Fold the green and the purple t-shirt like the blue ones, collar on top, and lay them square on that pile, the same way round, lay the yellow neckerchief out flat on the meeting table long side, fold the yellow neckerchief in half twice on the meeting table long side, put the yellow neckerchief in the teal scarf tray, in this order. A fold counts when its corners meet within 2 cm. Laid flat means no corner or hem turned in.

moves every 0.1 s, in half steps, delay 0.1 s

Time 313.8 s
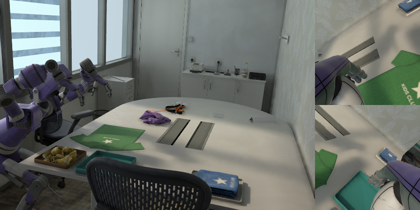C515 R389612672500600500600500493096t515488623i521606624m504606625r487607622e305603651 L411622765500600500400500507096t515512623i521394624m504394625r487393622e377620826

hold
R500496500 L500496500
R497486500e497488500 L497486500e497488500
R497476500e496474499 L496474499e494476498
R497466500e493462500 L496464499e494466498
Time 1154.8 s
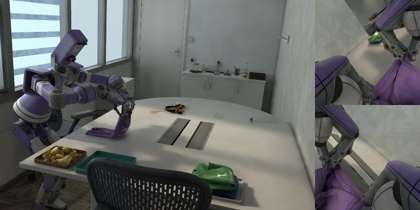C515 R449648749527596505595473517001t515533625i521548625m508549627r487547622e365612683 L457648777520596482428527564000t515461625i521451625m506449626r487453622e411619874

B493500500
B479500500
B464499501
B453499501
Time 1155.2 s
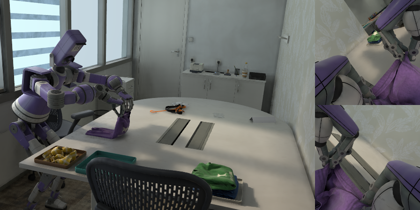C515 R445649750526596505595473517001t515533625i521548625m508549627r487547622e362612684 L453649778520596482428527564000t515461625i521451625m506449626r487453622e408619875

B451499501
B455499501
B469499501
B485500500
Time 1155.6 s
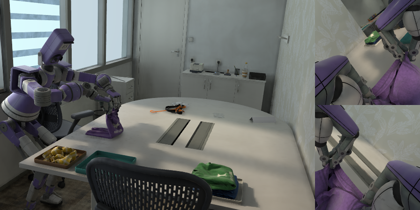C515 R424648756527596505594472518000t515533625i521548625m508549627r487547622e342612690 L432648784521596482428527564000t515461625i521451625m506449626r487453622e388619880

hold
hold
hold
hold
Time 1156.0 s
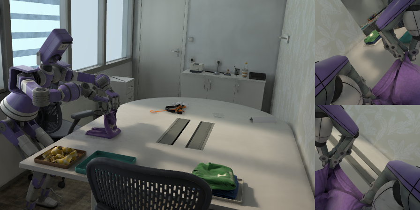C515 R423648756527596505595473517000t515533625i521548625m508549627r487547622e339612691 L431649784520596482428527564000t515461625i521451625m506449626r487453622e384619881

hold
hold
hold
hold
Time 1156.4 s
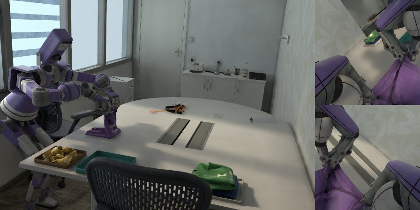C515 R423648756527596505595473517000t515533625i521548625m508549627r487547622e339612691 L431648784520596482428527564000t515461625i521451625m506449626r487453622e384619881

hold
R487506501501500496500 L487506501496500495500
R476514503503502490500 L473512503493500493500
R462522505503502482500 L461520507489498487500
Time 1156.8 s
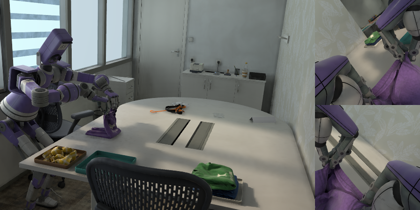C515 R421649757529596505594470517000t515533625i521548625m508549627r487547622e338613690 L429649784523595480429530563000t515461625i521451625m506449626r487453622e383620882

R455528505502502480500 L456528510487498484500
R454532506503502478500 L456534510486498482500
R454534509505502479500 L456536510484498484500
R457536509504502481500 L457538509488498486500
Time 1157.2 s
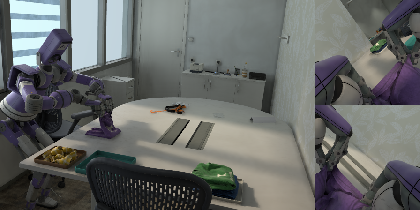C515 R413654758542591507589458515000t515533625i521548625m508549627r487547622e330622687 L421654786532591473432542559000t515461625i521451625m506449626r487453622e377627889

R460540508503504482500e465546497 L458540507488498486500
R463544508503504482500e467544501 L463542508488498486500
R465544507503504482500 L464542509489496487500
R472538505502502487500 L471538509493496490500
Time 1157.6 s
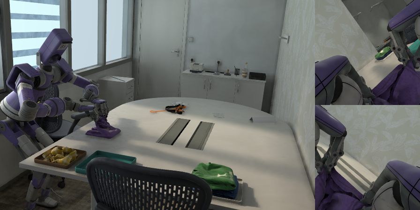C515 R405662760554584508583445512000t515533625i521548625m508550627r487547622e322632686 L413662788542584465436555554000t515461625i521451625m506449626r487453622e368636893

R482528502501502491500 L481528506494498491500e478520507
R492518501 L492516501
R497506500500500497500 L497506500
R500500500
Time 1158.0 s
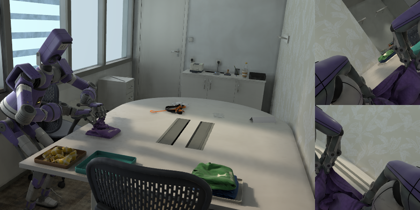C515 R401668761561579508579439510000t515533625i521548625m508550627r487547622e317639687 L408668789548579462439561550000t515461625i521451625m506449626r487453622e363642895

hold
hold
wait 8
R497506500501500498500 L497508500498500499500
R493512503501500496500 L494514501497500498500
